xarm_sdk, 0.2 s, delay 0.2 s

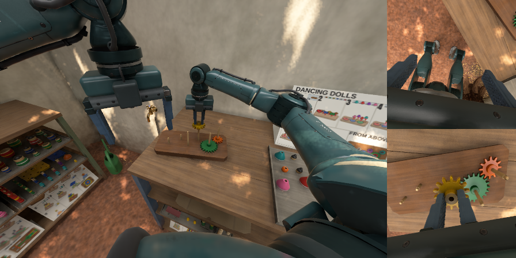R 548 -244 145, 0 0 -100, -44 -90 0, 21. L 352 -14 311, 0 0 -100, 0 -100 0, 110. Base. Camera 109 -33 486, 72 -30 -62, -39 -92 0
right.set_servo_cartesian([547.5, -244.2, 145.5, -179.9, 0.0, -26.2])
right.set_gripper_position(160)
left.set_servo_cartesian([352.1, -14.2, 311.4, -180.0, 0.0, 0.0])
left.set_gripper_position(850)
base.move(0.0, 0.0, 0.0)

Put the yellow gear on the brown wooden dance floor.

right.set_servo_cartesian([547.6, -243.8, 137.7, -179.9, 0.0, -26.3])
right.set_gripper_position(115)
